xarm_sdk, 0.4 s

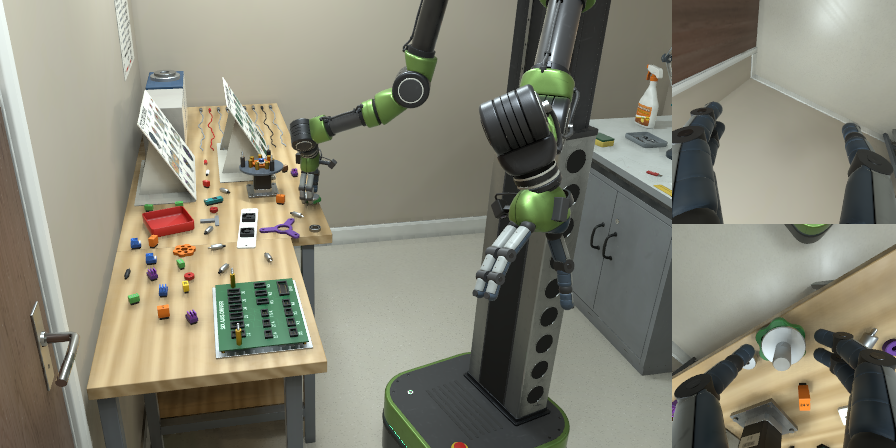R 333 -498 838, -3 -4 -100, 65 76 -5, 65, tips 0 -42 145, 12 41 146, -12 40 146. L 532 686 1184, 33 34 -88, -94 6 -33, 126, tips 0 75 145, 12 -74 147, -12 -74 147. Base. Camera 1101 1258 1654, -40 -81 -43, -90 44 1
right.set_servo_cartesian([333.0, -497.6, 837.5, -177.0, 0.3, 139.7])
right.set_gripper_position(440)
right.move_thumb(0.0, -41.7, 145.4)
right.move_index(11.5, 40.9, 146.2)
right.move_middle(-11.5, 40.4, 146.2)
left.set_servo_cartesian([531.7, 686.0, 1184.1, -159.2, 20.2, -86.4])
left.set_gripper_position(850)
left.move_thumb(0.0, 75.2, 145.4)
left.move_index(11.5, -74.1, 146.5)
left.move_middle(-11.5, -74.1, 146.5)
base.move(0.0, 0.0, 0.0)

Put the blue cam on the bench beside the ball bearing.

right.set_servo_cartesian([332.6, -497.5, 844.6, -177.3, 0.2, 139.7])
right.set_gripper_position(444)
right.move_thumb(0.0, -42.0, 145.4)
right.move_index(11.5, 41.3, 146.2)
right.move_middle(-11.5, 40.8, 146.2)
left.set_servo_cartesian([531.8, 686.0, 1184.1, -159.2, 20.2, -86.4])
